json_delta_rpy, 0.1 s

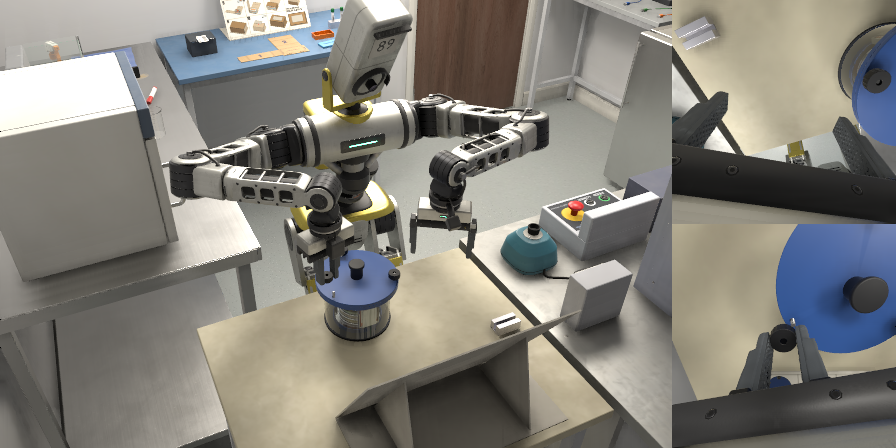R 425 -207 193, 0 0 -100, -27 96 0, 25. L 430 57 188, 0 0 -100, -50 -87 0, 110. Base. Camera 1375 -502 1061, -76 26 -59, 34 94 -3

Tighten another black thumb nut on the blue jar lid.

{"right": {"position": {"x": 0.8, "y": 3.7, "z": -2.7}, "rotation": {"roll": 0.2, "pitch": 0.0, "yaw": 2.7}, "grip": 0.18}, "left": {"position": {"x": -0.1, "y": 0.4, "z": -0.1}}}
